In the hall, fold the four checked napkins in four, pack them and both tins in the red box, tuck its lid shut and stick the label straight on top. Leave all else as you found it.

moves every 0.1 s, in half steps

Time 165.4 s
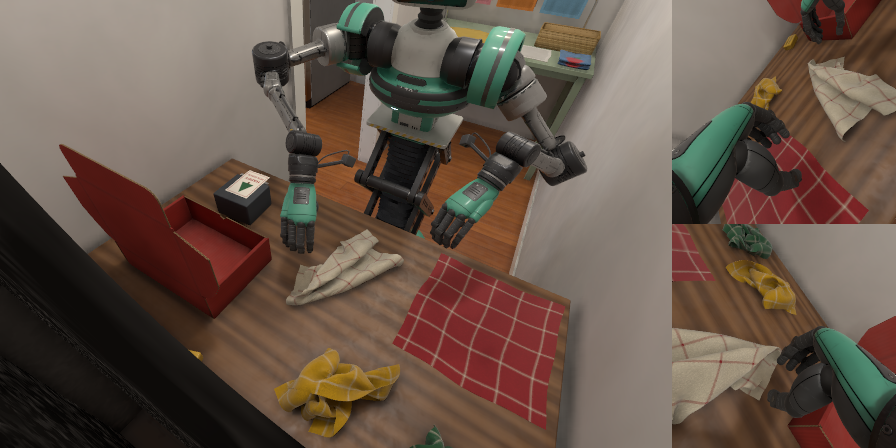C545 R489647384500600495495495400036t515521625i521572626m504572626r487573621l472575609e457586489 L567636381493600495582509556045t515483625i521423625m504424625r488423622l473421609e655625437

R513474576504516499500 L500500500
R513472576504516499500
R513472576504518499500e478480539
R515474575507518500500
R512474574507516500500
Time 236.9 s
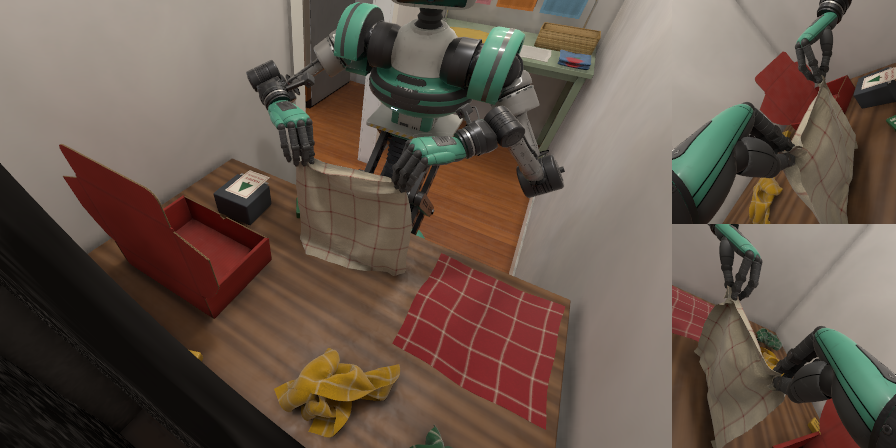C545 R488608410524587458546451426000t514540624i522552626m504552626r487547622l472549609e456620519 L537608393453588492586548514000t514461625i522449626m504450627r488453622l472451609e639630428

R512468538494496495500 L506466520500508510500e496506505
R507480524497496495500 L505478511500504507500
R503492508499498498500
hold
hold
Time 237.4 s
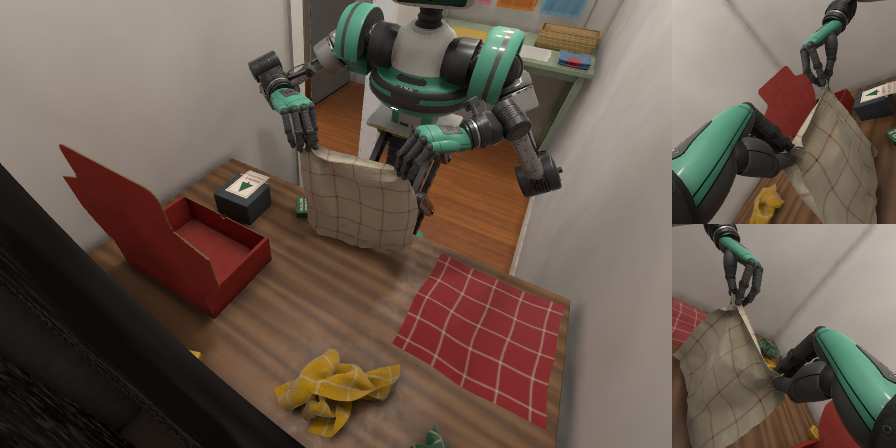C545 R489603415528585455546448428000t514540624i522552626m504552626r487547622l472549609e455620523 L538604395448585493584553511000t514461625i522449626m504450627r488453622l472451609e639630429

hold
B499500500
B491501500
B478503500
B464505499
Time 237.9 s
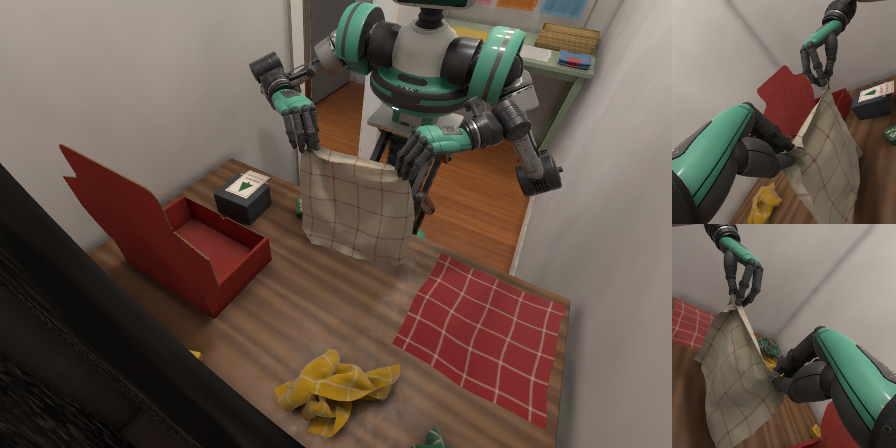C545 R491604417528585456546448428000t514540624i522552626m504552626r487547622l472549609e458620526 L539604397448585494585552511000t514461625i522449626m504450627r488453622l472451609e641630432

B452507499
B444509500
B440510500
B440509499
B444508499
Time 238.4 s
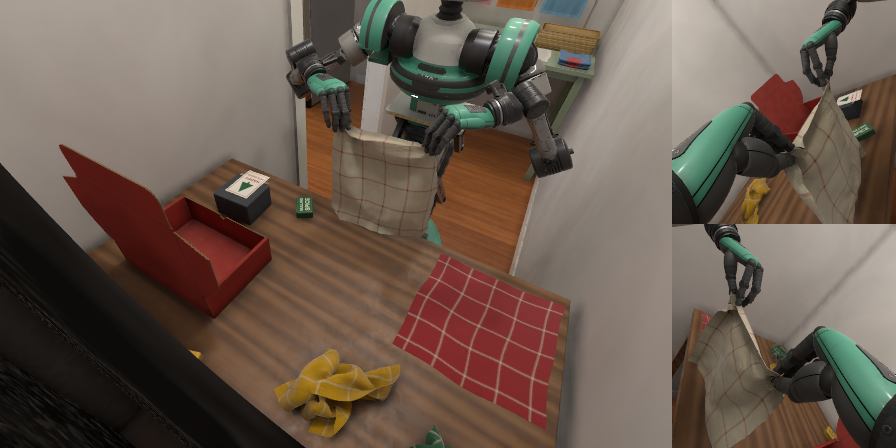C545 R511603441527585456546448428000t514540624i522552626m504552626r487547622l472549609e477620549 L559604421448585493584553511000t514461625i522449626m504450627r488453622l472451609e660630455

L497500499 B453507500
B464506500
B478504500
hold
hold
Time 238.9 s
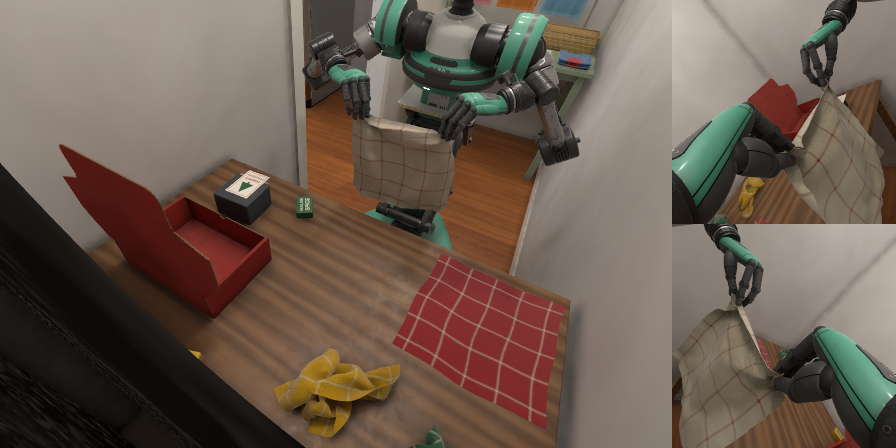C545 R522603454527585455546448428000t514540624i522552626m504552626r487547622l472549609e487620561 L570603434447585493584553511000t514461625i522449626m504450626r488453622l472451609e670630467

hold
R498500501
hold
hold
hold
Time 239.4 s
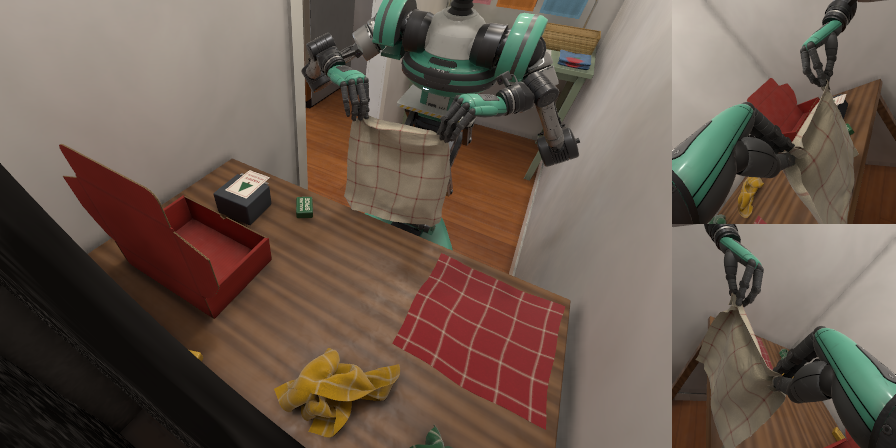C545 R521603454527585455546448428000t514540624i522552626m504552626r487547622l472549609e487620561 L569603434448585493584553511000t514461625i522449626m504450626r488453622l472451609e670630467

hold
hold
hold
hold
hold
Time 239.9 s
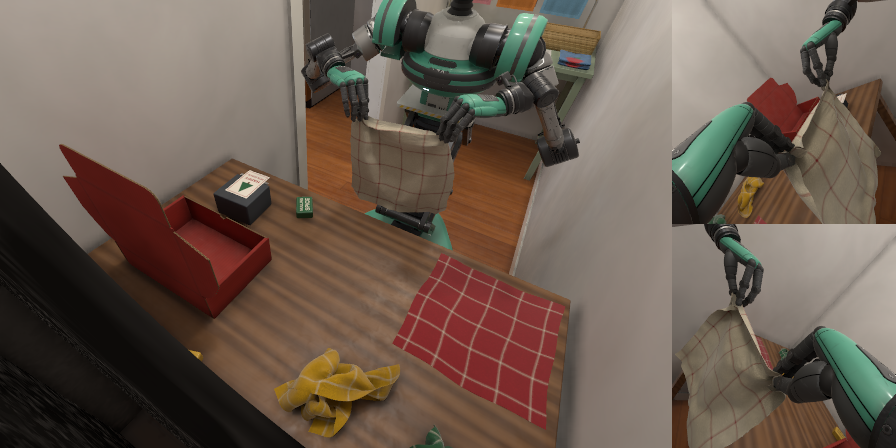C545 R521603453528585456546448428000t514540624i522552626m504552626r487547622l472549609e487620561 L569604433448585493584553511000t514461625i522449626m504450626r488453622l472451609e670630467

hold
hold
hold
hold
hold
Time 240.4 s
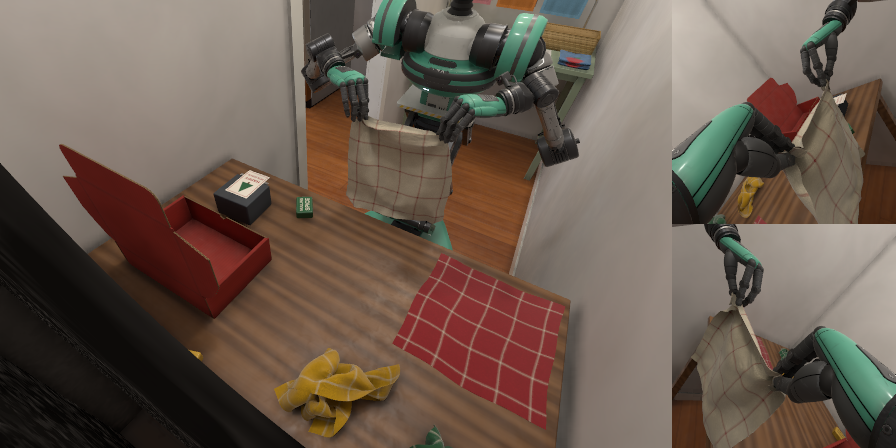C545 R521603453528585456546448428000t514540624i522552626m504552626r487547622l472549609e487620561 L569604433448585493584553511000t514461625i522449626m504450626r488453622l472451609e670630467

hold
R500526500505502504500 L500526500501500494500
R503552501511504505500 L498550501503500486500
R503564501515504507500 L498562501503500483500
R503562501513504508500 L499562503501500484500
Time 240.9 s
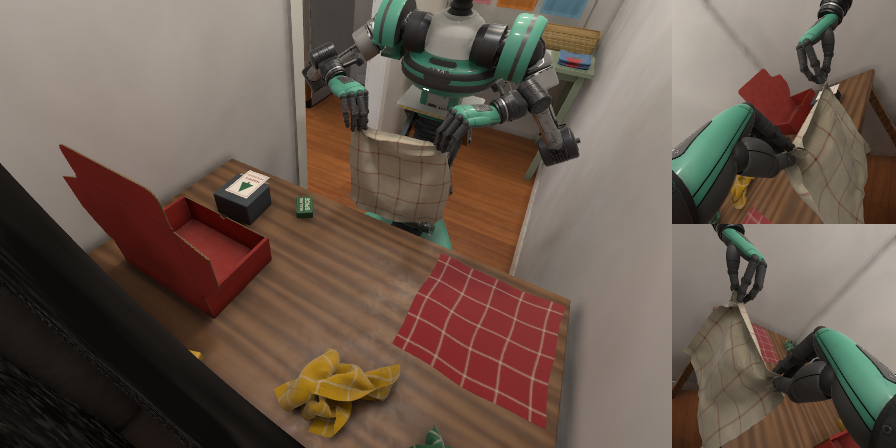C545 R521612454524589461546454424000t514540624i522552626m504552626r487547622l472549609e487621563 L569612434454589495588546512000t514461625i522449626m504450626r488453622l472451609e671631468

R503564501513506508500 L501564502501500484500
R503564501513506508500 L501564502500500483500
R501562502514504510500 L498564501500500483500
R501562502516504509500 L498562501501500484500
R501562502515504507500 L498562501501500484500
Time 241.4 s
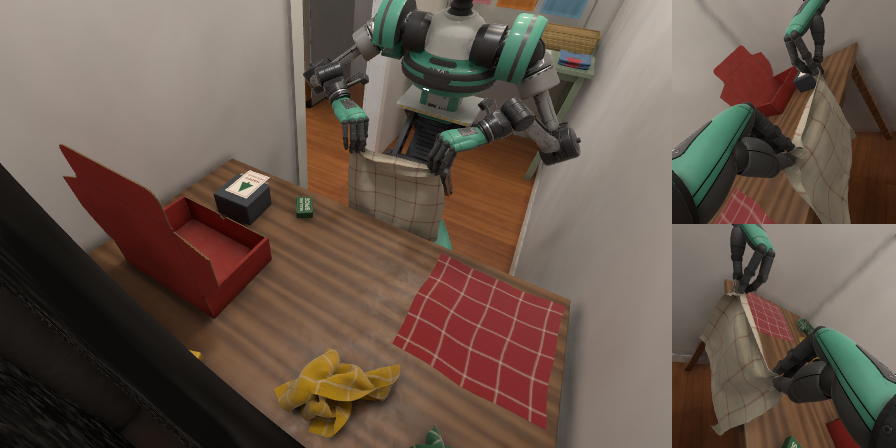C545 R521630454516595471545467417000t514540624i522552626m504552626r487547622l472549609e489622564 L569630434467594496594533512000t514461625i522449626m504450626r488453622l472451609e673632470

R502560499513504508500 L501558502501500484500
R500538500 L501536502
R501512502504502502500
R499498503
hold
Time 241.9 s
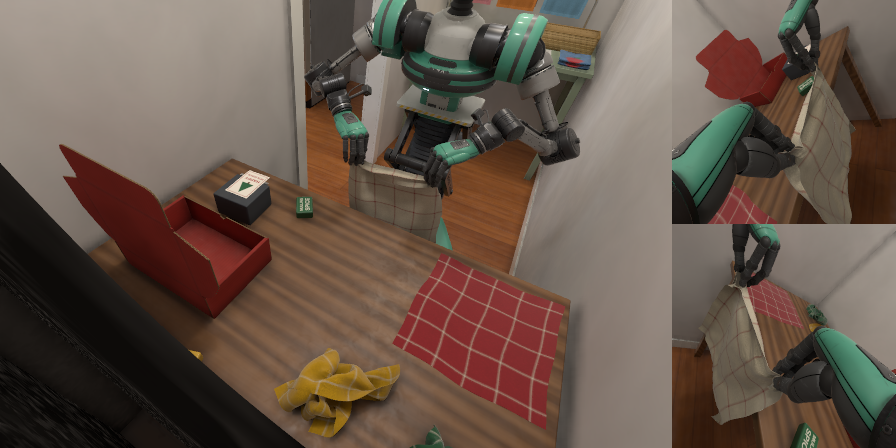C545 R522638454512597478544475414000t514540624i522552626m504552626r487547622l472549609e490624563 L569638435474596497596526512000t514461625i522449626m504450626r488453622l472451609e673632471

hold
hold
B504500500
B510500500
B516500500
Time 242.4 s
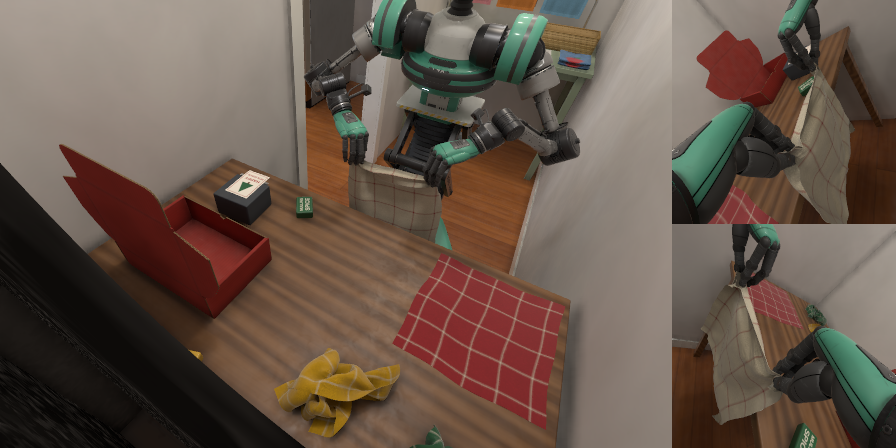C545 R521638453512597477544474414000t514540624i522552626m504552626r487547622l472549609e489624562 L568637434474596496596527512000t514461625i522449626m504450626r488453622l472451609e672632469

L498502494502500499500 B522500501
B528500501
B532499501
B535499501
B539500501
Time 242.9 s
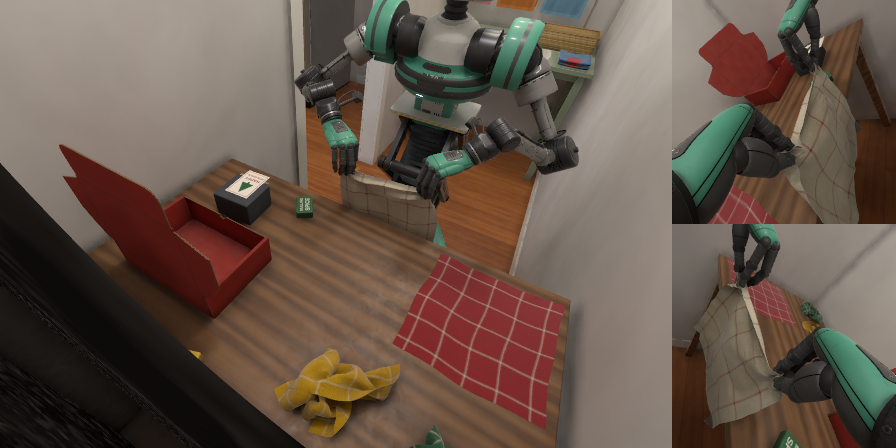C545 R513638440512597478545475414000t514540624i522552626m504552626r487547622l472549609e481624549 L561638420474597497596526513000t514461625i522449626m504450626r488453622l472451609e665632457

B541500500
B542500501
B542500501
B542499501
B540499501
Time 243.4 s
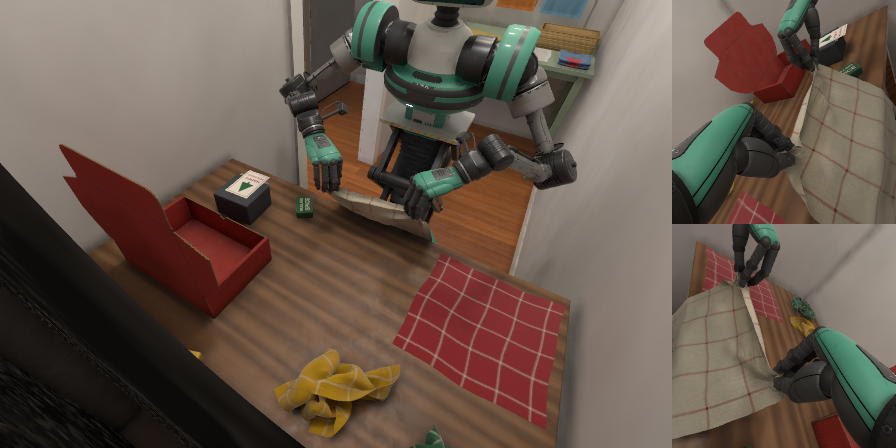C545 R502638421512597478545475414000t514540624i522552626m504552626r487547622l472549609e469624530 L550638401474597497596526513000t514461625i522449626m504450626r488453622l472451609e654632438

B537500501
B533500500
B528500500
B523500501
B518500501
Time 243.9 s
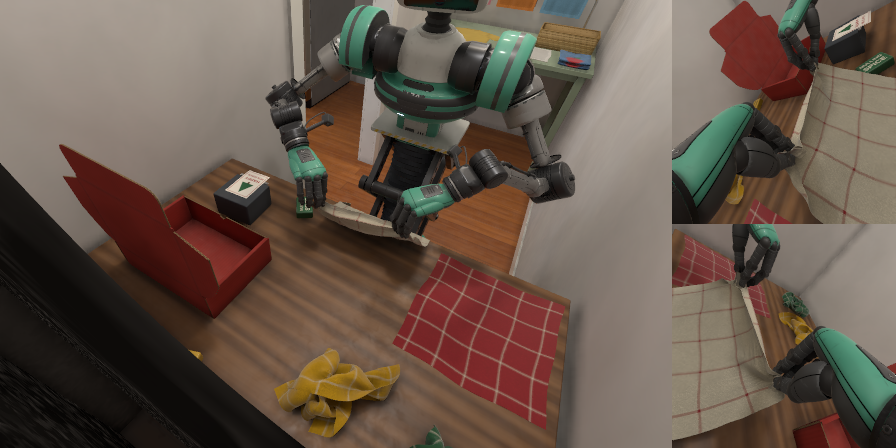C545 R494638406512597478545475414000t514540624i522552626m504552626r487547622l472549609e461624515 L541638387474597497596526513000t514461625i522449626m504450626r488453622l472451609e645632424

B512499500
hold
hold
hold
hold
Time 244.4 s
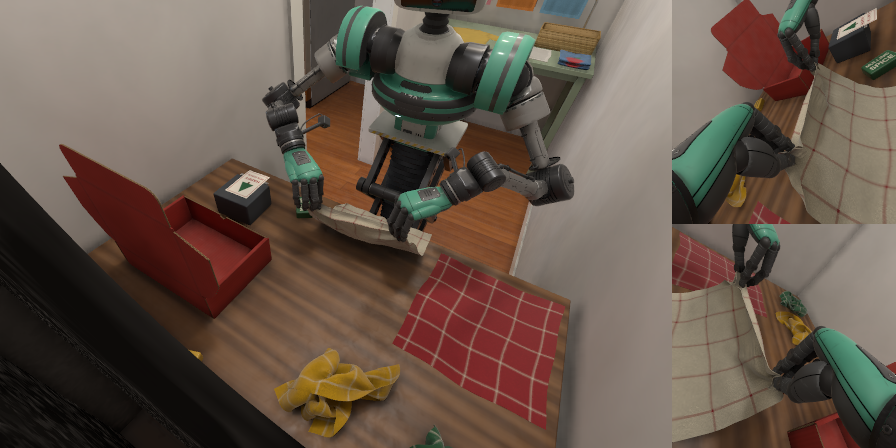C545 R492638404512597478545475414000t514540624i522552626m504552626r487547622l472549609e459624513 L540638385474597497596526513000t514461625i522449626m504450626r488453622l472451609e644632422

hold
hold
hold
hold
R501498502 L501498502
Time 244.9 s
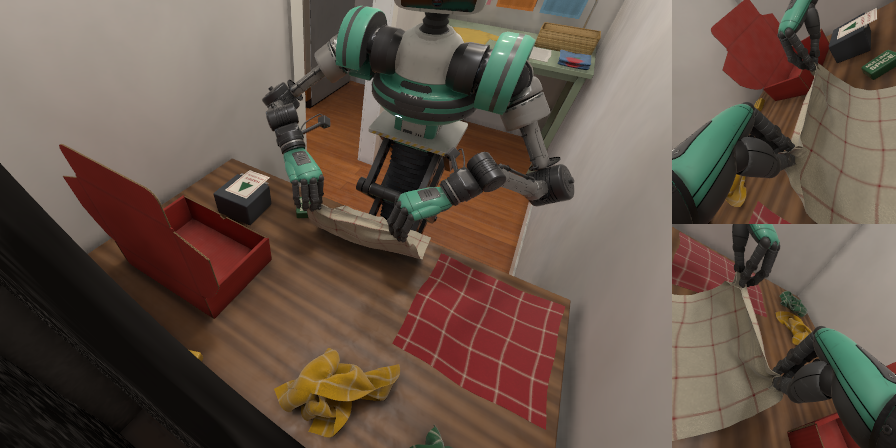C545 R492638404512597478545475414000t514540624i522552626m504552626r487547622l472549609e459624513 L540638385474597497596526513000t514461625i522449626m504450626r488453622l472451609e644632422

hold
R498498497 L499500498500498500500
R493498483498502501500 L498500494500492500500
R488498469498506501500 L498500489498486501500
R486500461497506499500 L498500487498484501500
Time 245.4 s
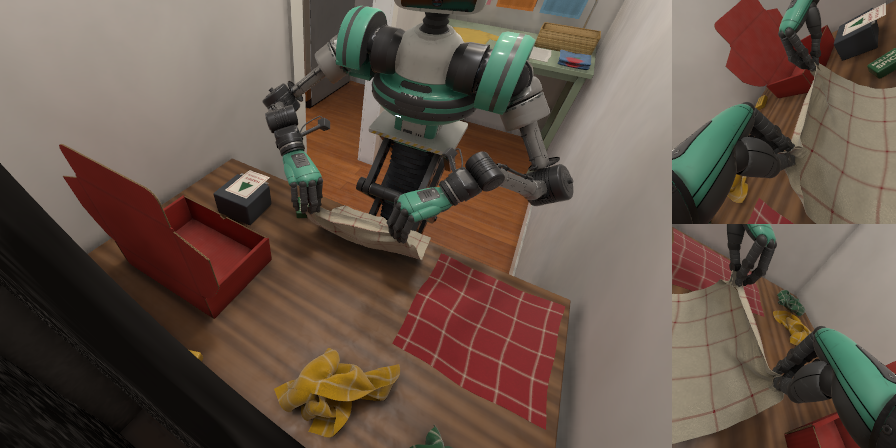C545 R491638401511597477543474414000t514540624i522552626m504552626r487547622l472549609e460624510 L539638384474597495595526518000t514461625i522449626m504450626r488453622l472451609e643633422

R487500460499506498500 L497500485498484501500
R487500460499506498500 L495500486500484500500
R487498463498506501500 L497500488500484500500
R487498463498506501500 L497500488499482503500
R488500462497508499500 L495500489499482503500
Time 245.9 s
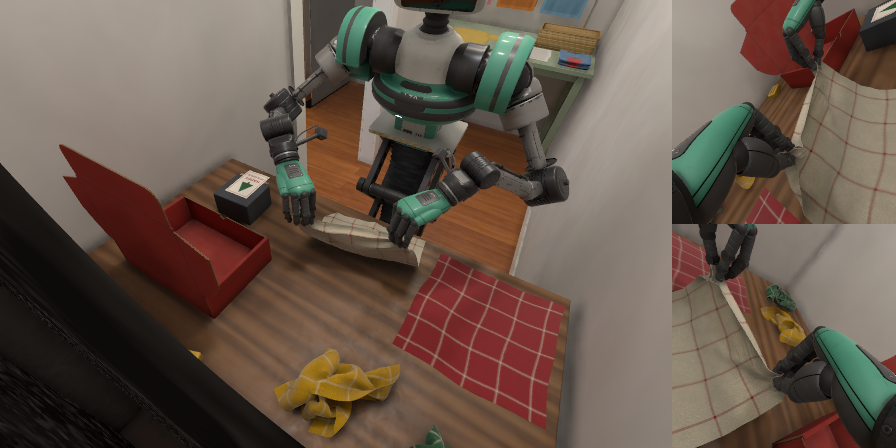C545 R488639391511596476539473412000t514540624i522552626m504552626r487547622l472549609e462624502 L538639380474596491591527532000t514461625i522449626m504450626r488453622l472451609e642634423

R490500461497508499500 L494500487500484500500
R488500462497506499500 L493500486500484500500
R490500461497508499500 L496502481498486501500
R494500463497510499500 L497502475497490502500
R497500463496510501500 L498500472498492504500
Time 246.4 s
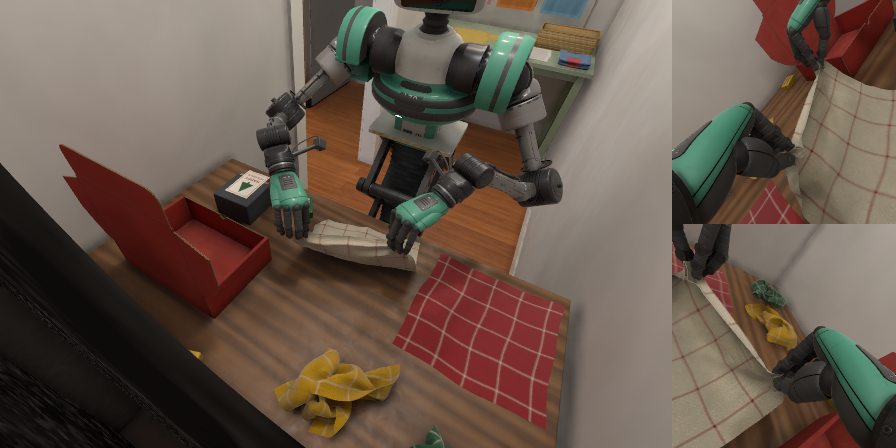C545 R485639380510596473532471410000t514540624i522552626m504552626r487547622l472549609e465624494 L537639375475596487585529543000t514461625i522449626m504450627r488453622l472451609e639636423

R497500463496510501500 L498502472498492504500
R496500462497510499500 L498500472498490504500
R496500462496510498500 L498500472497490502500
R496502462494510499500 L498500472497492502500
R495500465496510501500 L496502473499492503500
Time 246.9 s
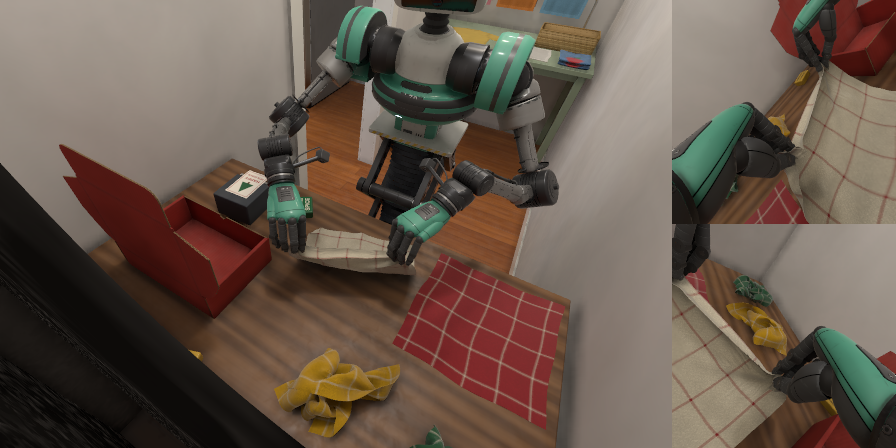C545 R484640370508595469523468408000t514540624i522552626m504552626r487547622l472549609e469624487 L536640367473595483581532549000t514461625i522449626m504450627r488453622l472451609e636637423

R497500463496510501500 L498500472499490503500
R497500463496512501500 L498500472497490502500
R494500463496512501500 L498500472497492502500
R497500463496510501500 L496500473498492504500
R497502463496510501500 L497500471498490504500
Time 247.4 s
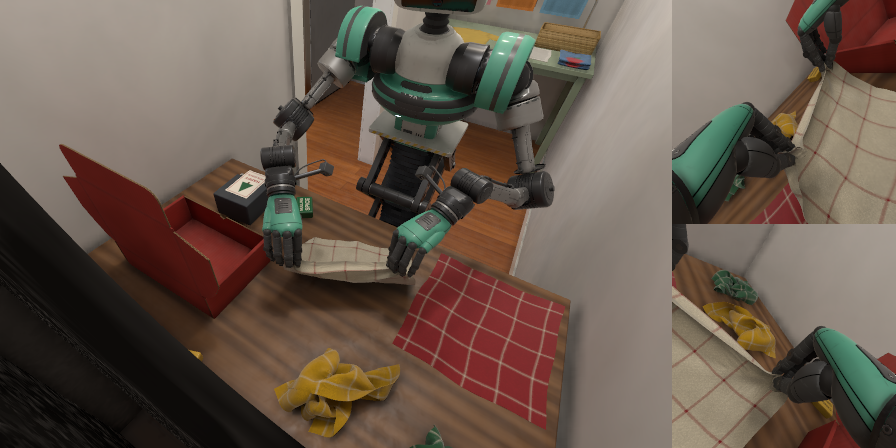C545 R483640360505594466515465407000t514540624i522552626m504552626r487547622l472549609e473622480 L535640360472594480576535555000t514461625i522449626m504450627r488453622l472451609e633637422

R497500463496510501500 L497502471497490502500
R497500463497510499500 L496502473497492502500
R496500469497508499500 L498500480498494501500
R497500492500500500500 L499498498502498499500
R500498517506492501500 L500498517504504495500
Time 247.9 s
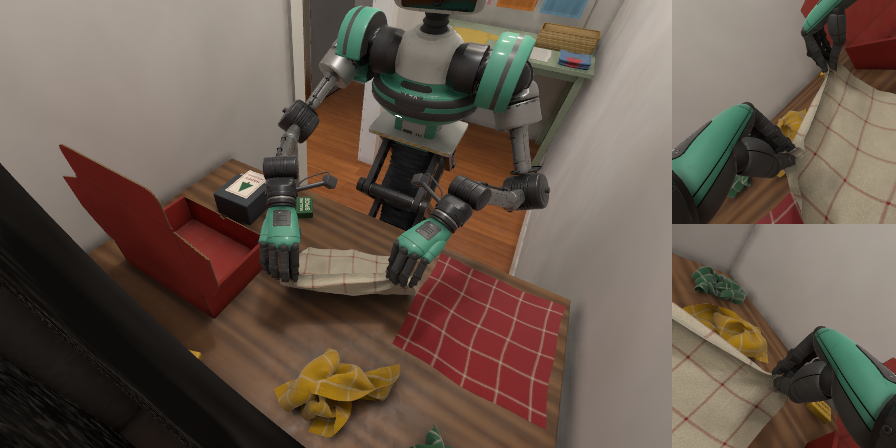C545 R483640352504593464509464407000t514540624i522552626m504552626r487547622l472549609e476620474 L534640354472593477572536560000t514461625i522449626m504450627r488453622l472451609e630637421

R497498531508486502500 L499498527504508492500
R500498532508486502500 L500498529504508492500
R499500530511486502500 L500500529506508491500
R500500529511486502500 L499500527506508491500
R499498530509484503500 L499498527507508493500
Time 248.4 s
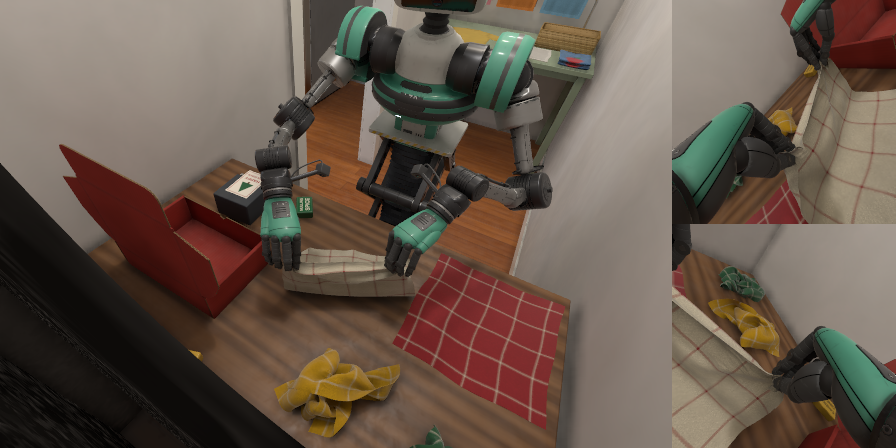C545 R483640360506596472521472406000t514540624i522552626m504552626r487547622l472549609e473619477 L534640362477596483578528556000t514461625i522449626m504450627r488453622l472451609e631636420

R499500530509484503500 L501500526507508493500
R500506529509484503500 L501506526504508492500
R499514527511482502500 L500514524504506492500
R499518527511482502500 L500518524506506491500
R498516526509482503500 L500516524506506491500
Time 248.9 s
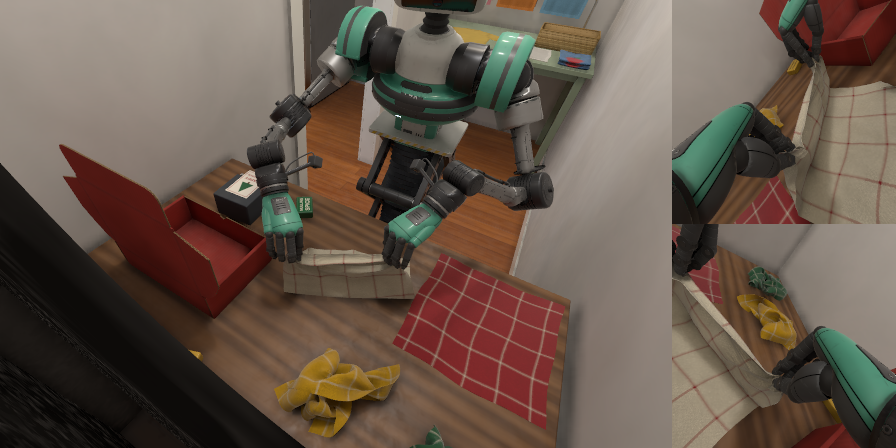C545 R483643367507598482535480409000t514540624i522552626m504552626r487547622l472549609e470619479 L534643368483598489583520552000t514461625i522449626m504450626r488453622l472451609e631636419

R498516526508482504500 L500516524506506491500
R499516527509482503500 L500518524504506492500
R499518527509482503500 L500516524504506492500
R498516526509482506500 L501518523506506491500
R498518526509482506500 L500516524506506491500
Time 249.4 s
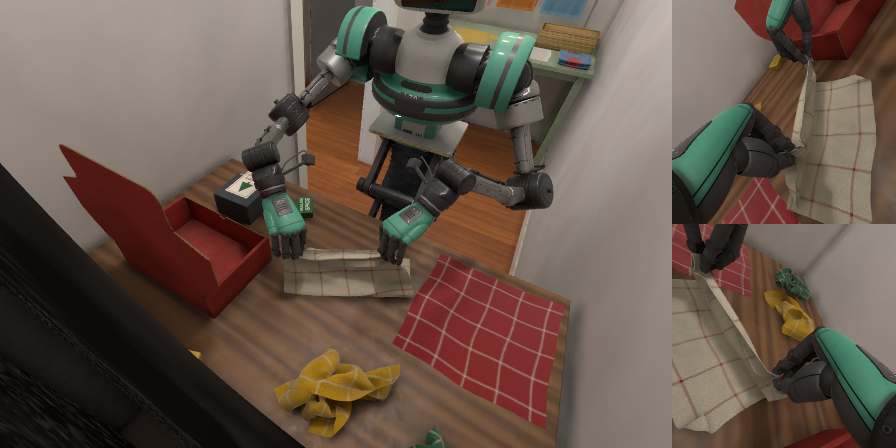C545 R483647374506599490550488414000t514540624i522552626m504552626r487547622l472549609e469618480 L534647375490599495587511548000t514461625i522449626m504450626r488453622l472451609e631636420

R498518526509482506500 L500518524503504491500
R499518527509482506500 L500516524503504491500
R500514524509484506500 L500516522504506492500
R499508516505490504500 L501508512504504495500
L502504503
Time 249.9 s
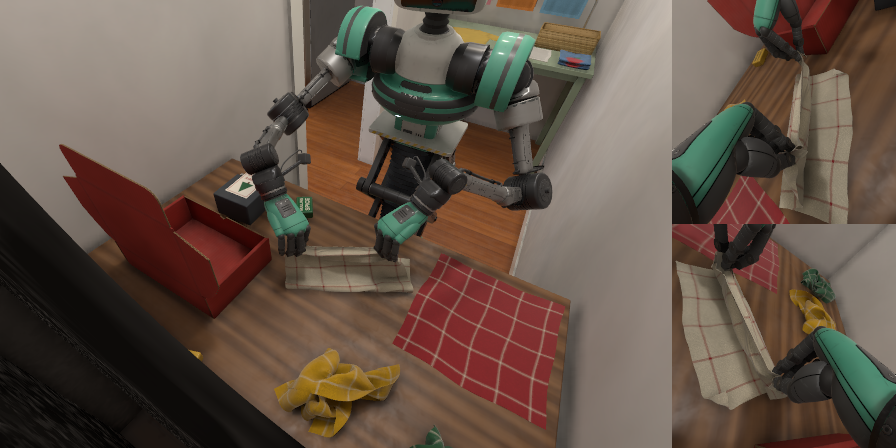C545 R483651380502600497562496421000t514540624i522552626m504552626r487547622l472549609e468618481 L534651381496600498590504544000t514461625i522449626m504450626r488453622l472451609e630636420

hold
hold
hold
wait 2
R505506507500494500500 L507506503499504498500
R509512513501490502500 L511512505499508498500
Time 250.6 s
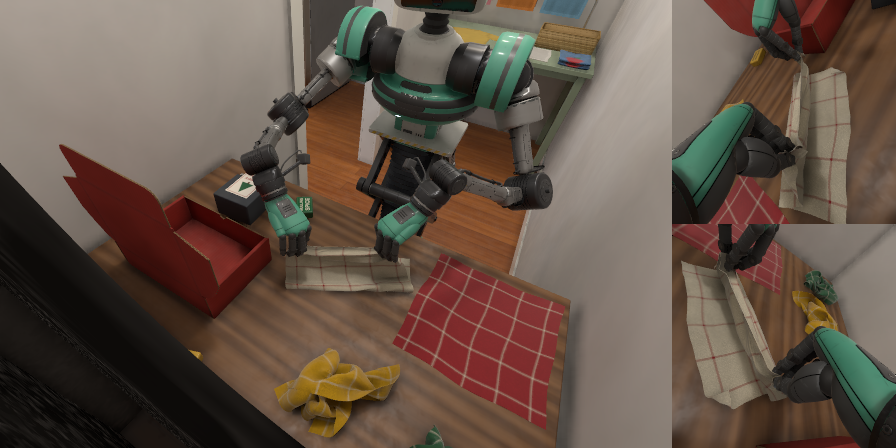C545 R484652381503600497564496423000t514540624i522552626m504552626r487547622l472549609e468618481 L535652381497600498590503543000t514461625i522449626m504450626r488453622l472451609e631636420

R511516516501488502500 L513516505499508498500
R513514515501488502500 L513514505500508500500
R513516515501488502500 L513514505502508499500
R510516515501486502500 L513516505501510497500
R510516515501486502500 L514516503499510498500
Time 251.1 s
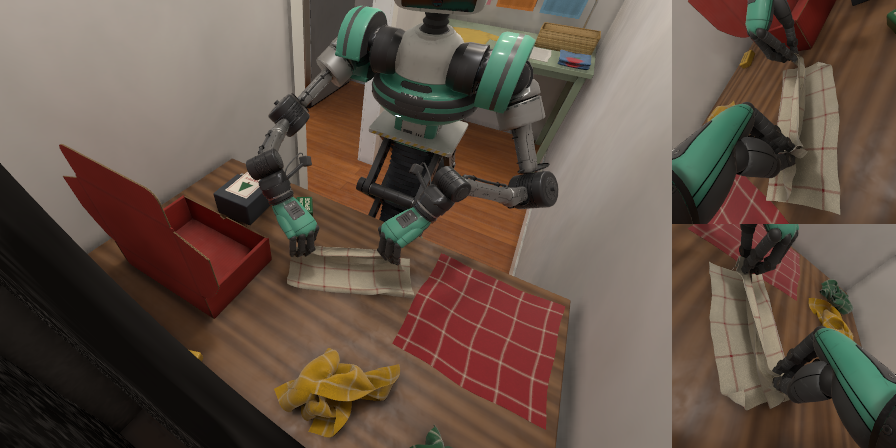C545 R487656385502600498572498431000t514540624i522553626m504552626r487547622l472549609e469620483 L538657383498600499594502535000t514461625i522449626m504450626r488453622l472451609e635636421

R513516515501488502500 L515516504500510500500
R514516517501488502500 L515514504502508499500
R511516516501488502500 L513514505501508497500
R511516516500486500500 L513516505499508498500
R511516516500486500500 L513518505499510498500
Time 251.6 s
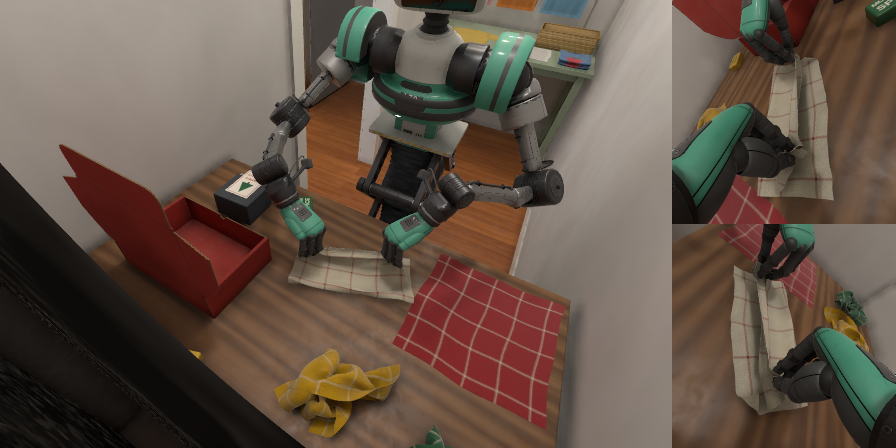C545 R491661389501600498579498439000t514540624i522553626m504552626r487547622l472549609e469622484 L541661384498600499596502528000t514461625i522449626m504450626r488453622l472451609e638635423

R513516515501488502500 L513516505501510497500
R513516515501488502500 L514514503501510497500
R513516515501488502500 L515516504500508500500
R513516515501486502500 L515516504500508500500
R513516515501486502500 L513516505501508497500
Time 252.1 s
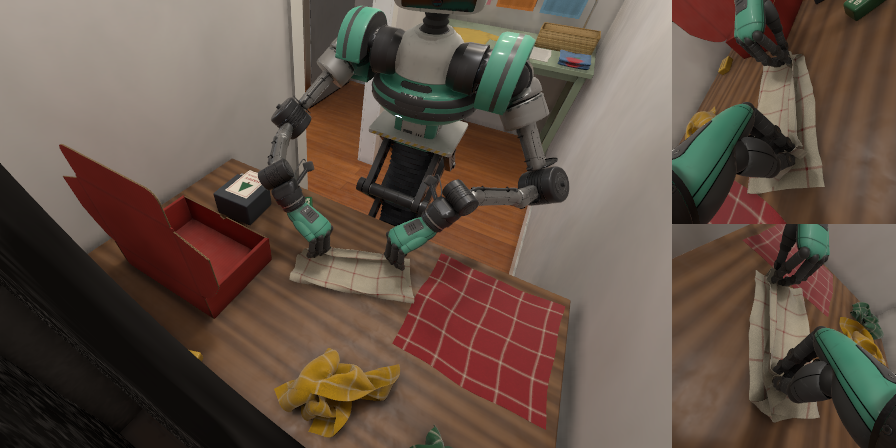C545 R495665392500600499586499448000t514540624i522553626m504552626r487547622l472549609e470624485 L544665386499600500598501519000t514461625i522449626m504450626r488453622l472451609e642635424

R510516515501488502500 L512514504501508497500
R505510511 L508510502
L504504499500502500500
hold
R498500501
hold
R498500501500498500500
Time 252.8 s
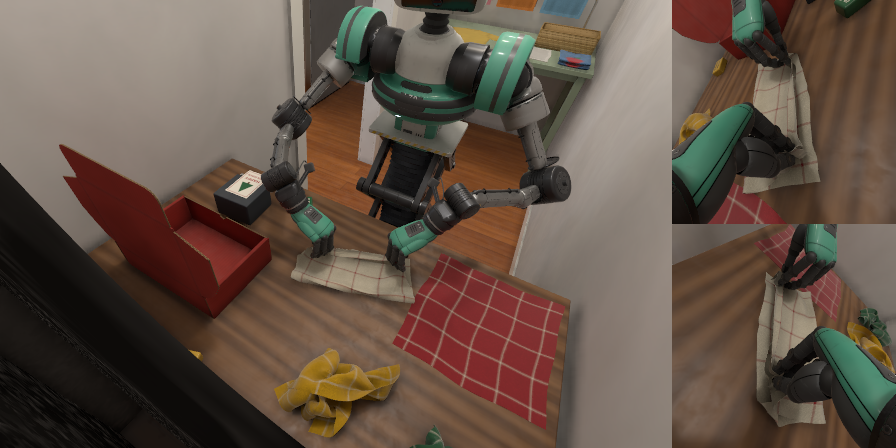C545 R496666394500600499587500452000t514541624i522553627m504552626r487547622l472549609e470625486 L545666386500600500599500516000t514461625i522449626m504450626r488453622l472451609e643634424

hold
hold
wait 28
R496484483500510500500 L501484484498496501500
R493466468499518498500 L500466468499492503500
R492458460498522497500 L499458460499488506500
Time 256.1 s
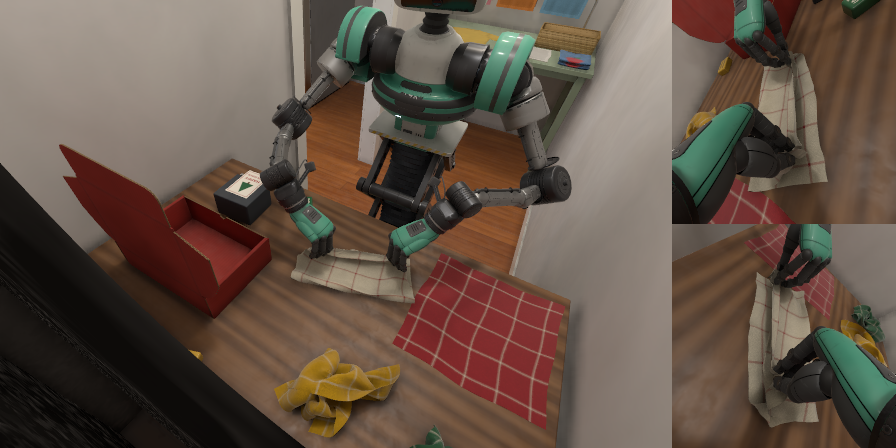C545 R495663391501600499585499447000t514541624i522553627m504552626r487547622l472549609e471623484 L545663383499600500598501519000t514461625i522449626m504450626r488453622l472451609e643634423

R492458460497522495500 L497458461499488506500
R493458458497522495500 L498458462498488504500
R492458460496522498500e498478480 L497456461498488504500
R494458460496522498500 L497458461498488504500
R493458458496522498500 L497458461498488504500
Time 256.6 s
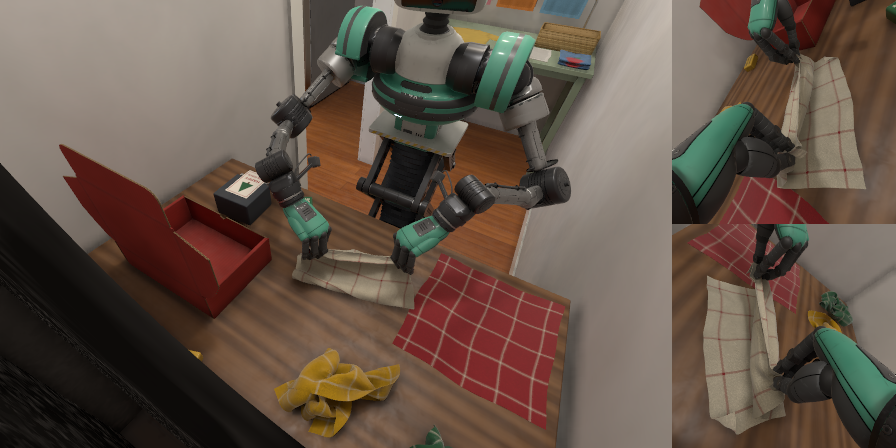C545 R494653380504600496572494431000t514541624i522553626m504552626r487547622l472549609e471619478 L544653373495600498595506529000t514461625i522449626m504450626r488453622l472451609e639632419

R494458460496522498500 L498458462498488504500
R493460461495522496500 L498460462499488506500
R494472463494522495500 L497472463497490507500
R494486463492522496500 L497484463496490508500
R494494463491522494500 L498492465495490511500
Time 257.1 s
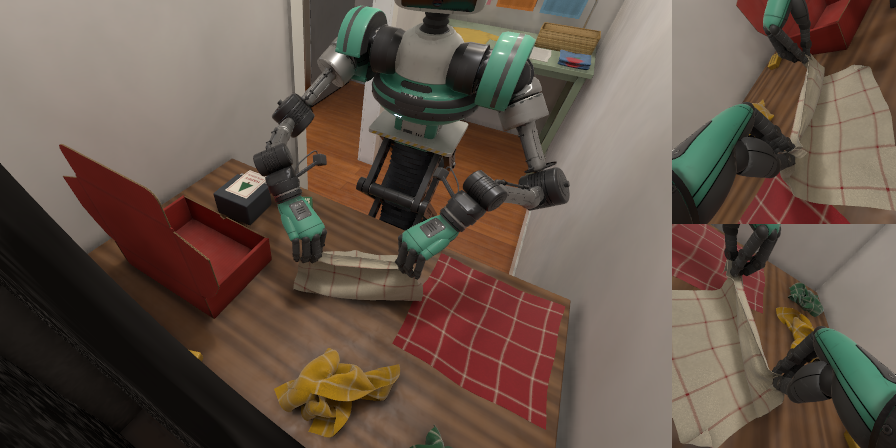C545 R493645369507599491556489418000t514541624i522552626m504552626r487547622l472549609e473616474 L543645363490599496592511538000t514461625i522449626m504450626r488453622l472451609e636630415

R495492465489524495500 L500494464495492511500
R495494465491524497500 L500494464494492509500
R496494466491522497500 L498492465494492509500
R496494466489522495500 L498494465494490509500
R495494465488524496500 L498494465494490509500
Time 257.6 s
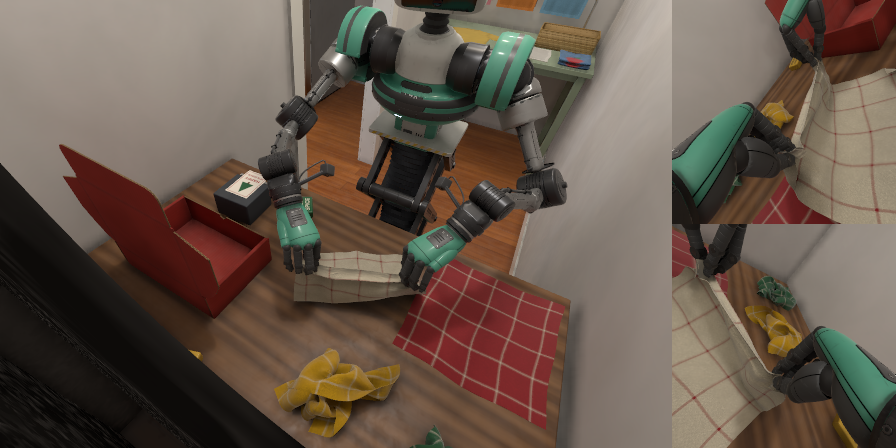C545 R491643359508598481538479410000t514541624i522552626m504552626r487547622l472549609e476616472 L542643354482598490587521545000t514461625i522449626m504450626r488453622l472451609e635631415

R495494465489524498500 L498494465495492511500
R496494466489522498500 L498492465495492511500
R498494465489522498500 L498494465494492509500e487508502
R497496468492520498500 L498496470495492506500
R499502484 L497504485
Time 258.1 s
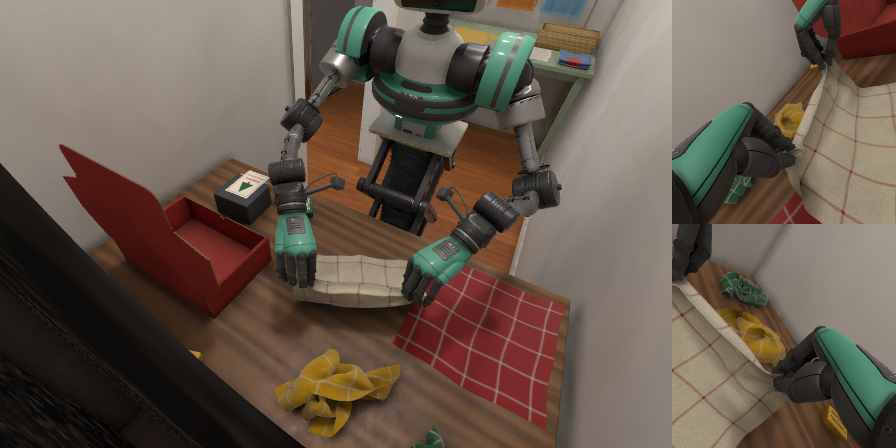C545 R490642349506595471518470406000t514541624i522552626m504552626r487547622l472549609e480617469 L541642344475595484581530550000t514461625i522449626m504450626r488453622l472451609e632632415

R499512503501502502500 L500512500501500497500
R502518513506496501500 L501520509504504495500
R502520513506494501500 L501520512504506495500
R501520512507492503500 L501520512503506493500
R501518512507494503500 L501518509503504493500
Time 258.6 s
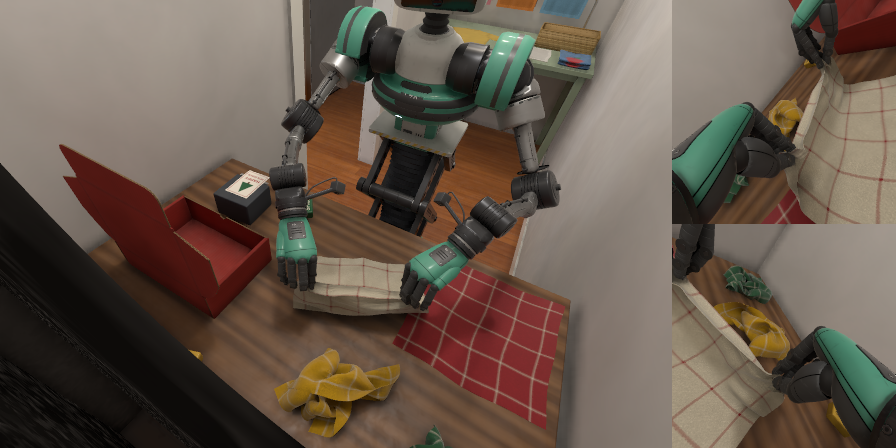C545 R491646351505597474521474406000t514541624i522552626m504552626r487547622l472549609e480618469 L541646346478597487584526548000t514461625i522449626m504450626r488453622l472451609e632632415

R500508507 L502510506
R501504504502498499500
hold
L500498500
hold
hold
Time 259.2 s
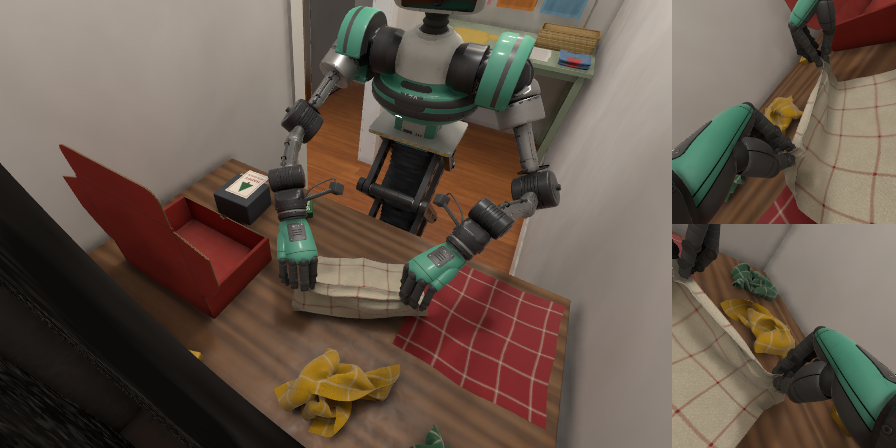C545 R491648352506597476523476406000t514541624i522552626m504552626r487547622l472549609e480618470 L541648347479597488584524548000t514461625i522449626m504450626r488453622l472451609e632632416

R501502512504492502500 L501502512501504497500
R503506525507484503500 L503506525503508493500
R503508532507482503500 L503510532504510492500
R503510532508482502500 L502510530504508492500
R502508530509482503500 L502508530504508492500
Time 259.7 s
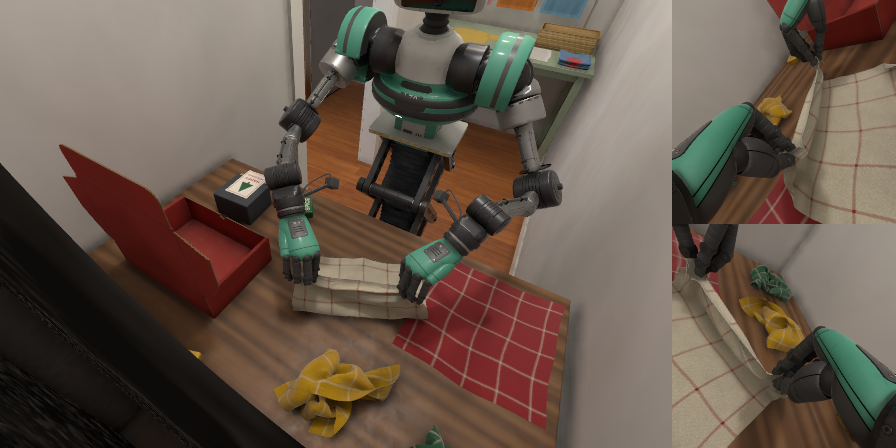C545 R491650358506598482534481408000t514541624i522552626m504552626r487547622l472549609e477618472 L542650352483598491588519543000t514461625i522449626m504450626r488453622l472451609e634632416

R503508529509480503500 L503508529504510492500
R504508531508480504500 L503510529504510492500
R504508531508480504500 L503510529503508491500
R503510532508480504500 L503508529503508491500
R504510531509482503500 L503508529504508492500
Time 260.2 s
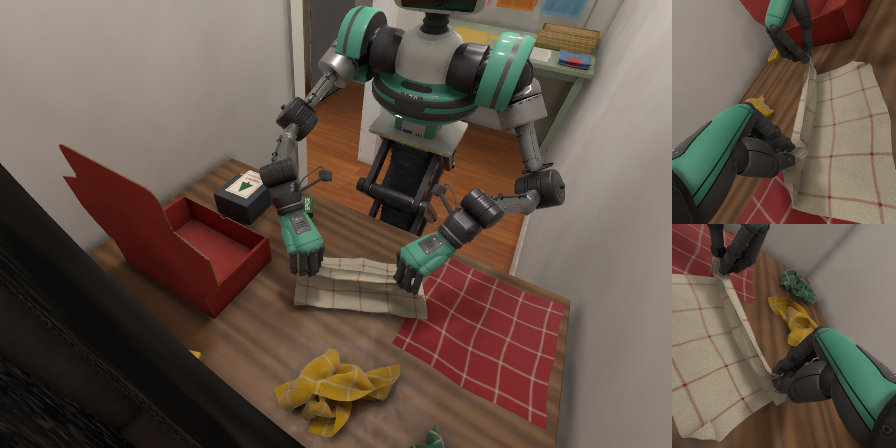C545 R492652367505599490551489415000t514541624i522552626m504552626r487547622l472549609e475618474 L542652360490599495592511537000t514461625i522449626m504450626r488453622l472451609e635632416

R504510531508482504500 L503510529504510492500
R504510531508482504500 L503510529504510492500
R502512530505482504500 L503510529501508494500
R502514528504484502500 L504512527501506497500
R503514525504486502500 L504514524501504497500
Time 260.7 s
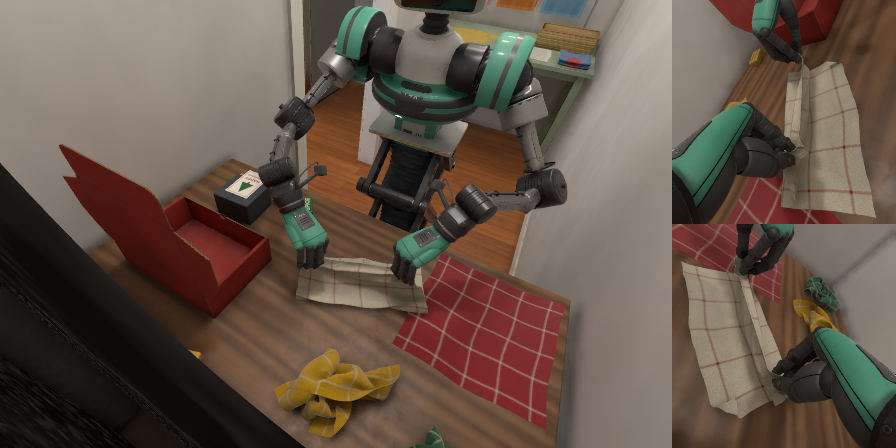C545 R493655375503600496564495423000t514541624i522552626m504552625r487547622l472549609e474619476 L543655368495600498595506530000t514461625i522449626m504450626r488453622l472451609e637632417

R503514525503488501500 L504516524501504497500
R501516526501488502500 L504514524501506497500
R501516526501486502500 L504514524501506497500
R501514526501486502500 L503514525501506497500
R501514526501488502500e489502515 L503514525
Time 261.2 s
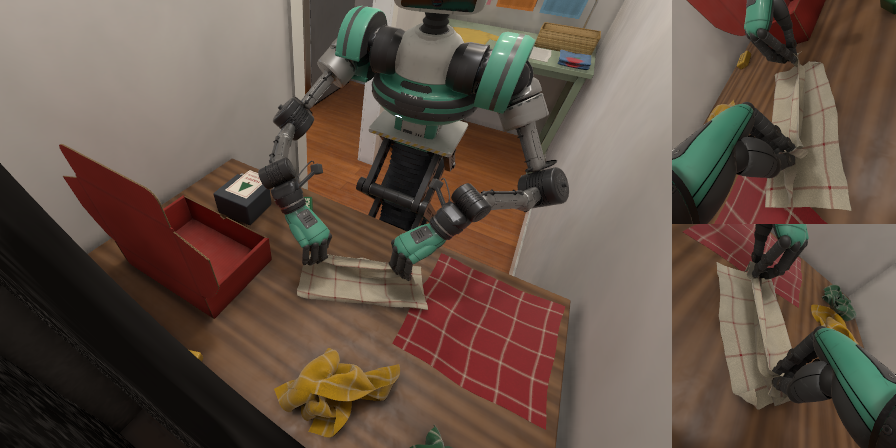C545 R494659381502600497573496431000t514541624i522553626m504549624r487547622l472549609e472622480 L544659374497600499597503525000t514461625i522449626m504450626r488453622l472451609e639633420

R502516528502488503500 L504514524502504499500
R502516528504486502500 L504514524502506499500
R501516526503486501500 L504514524501506497500
R501516526501488502500 L504516524501506497500
R501514526501488502500 L504514524501506497500
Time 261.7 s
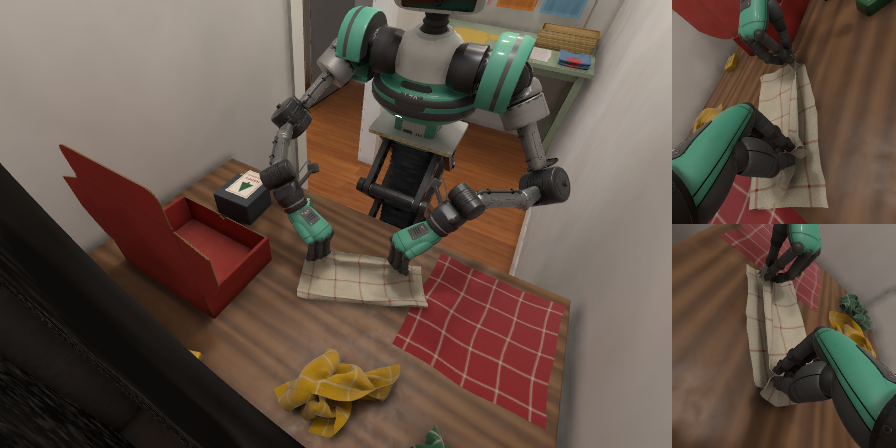C545 R495663388501600498580498440000t514541624i522553626m504549624r487547622l472549609e470623484 L545663381498600500598502521000t514461625i522449626m504450626r488453622l472451609e642634422

R501514526501486502500 L504514524501506497500
R501516526501486502500 L504516524
R501516526502488503500 L503514522499504498500
R500510517 L503508515
hold
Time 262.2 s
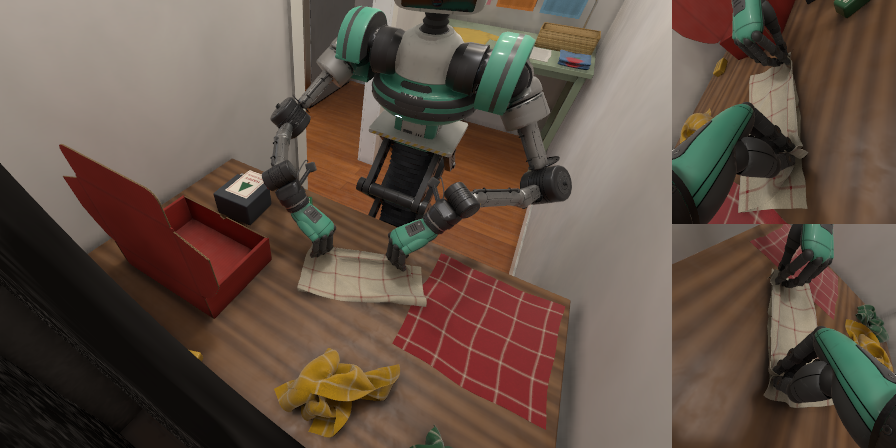C545 R496666394500600499586500449000t515541624i522553627m504549624r487547622l472549609e469624487 L545666387500600499599500516000t514461625i522449626m504450626r488453622l472451609e644634425

hold
R497500499500500500500
hold
R496498498 L501496497
R494486487499508498500 L497484485501496502500
R489472474498516497500 L494472473499492503500
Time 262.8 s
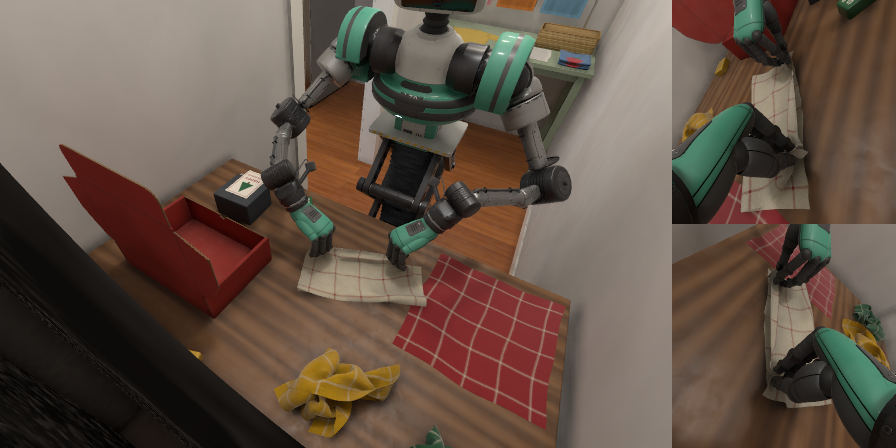C545 R495664393501600499584498446000t515541624i522553627m504549624r487547622l472549609e469624486 L545665385499600500598501518000t514461625i522449626m504450626r488453622l472451609e643634424

R486464469498520497500 L493464466498490504500
R487464467498522497500 L492462464499490506500
R487462467498522497500 L491462465499490506500
R487462467496522498500 L492462467498490504500
R487462467496522498500 L493462466498490504500
